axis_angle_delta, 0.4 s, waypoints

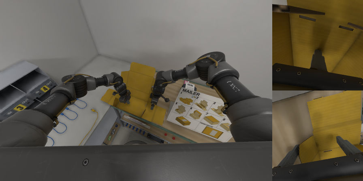R 486 -163 57, 0 0 -100, -91 41 0, 110. L 509 60 26, -10 -23 -97, 91 -41 0, 0. Base. Head -1 54. Camera 120 -2 754, 58 -1 -81, -2 -100 0

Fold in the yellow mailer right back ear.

right position: -0.9 0.4 -0.1; rotation: -0.02 -0.67 -0.74 0.6
left position: 0.0 0.1 -0.7; rotation: 0.75 0.62 0.23 0.1; gripper: 0.0
base: 0.0 0.0 0.0
